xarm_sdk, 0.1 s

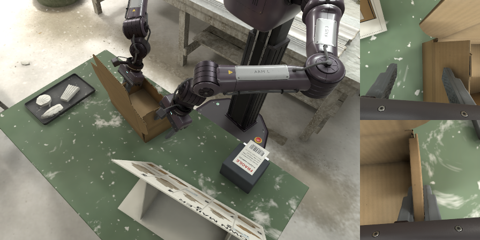R 599 -161 845, 50 1 -87, 0 -100 0, 9. L 606 130 939, 30 -31 -90, -10 -95 29, 66. Base. Camera 904 566 1690, -39 -45 -80, -78 62 3
right.set_servo_cartesian([599.5, -160.8, 845.2, -179.7, -29.7, 0.0])
right.set_gripper_position(68)
left.set_servo_cartesian([606.0, 130.2, 939.2, 162.0, -18.3, -0.1])
left.set_gripper_position(510)
base.move(0.0, 0.0, 0.0)

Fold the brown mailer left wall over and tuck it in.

right.set_servo_cartesian([598.4, -160.5, 839.2, -179.8, -30.6, 0.1])
right.set_gripper_position(1)
left.set_servo_cartesian([595.2, 104.2, 935.3, 160.1, -16.9, -0.1])
